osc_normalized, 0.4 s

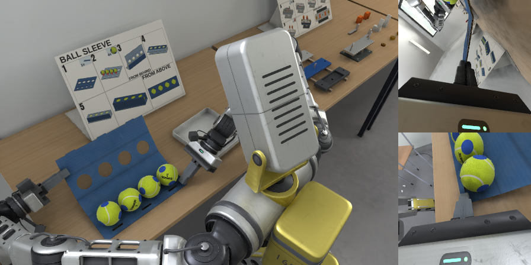R 318 -31 21, 13 73 -67, 99 -17 0, 0. L 537 226 105, -5 -99 11, 83 -10 -55, 2. Base. Camera -110 495 899, 42 -57 -70, -77 -64 6

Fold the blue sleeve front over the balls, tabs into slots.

[0.000, 0.000, -0.026, 0.000, 0.000, 0.000, 0.92, 0.000, 0.000, 0.000, 0.000, 0.000, 0.000, 0.99, 0.000, 0.000, 0.000]
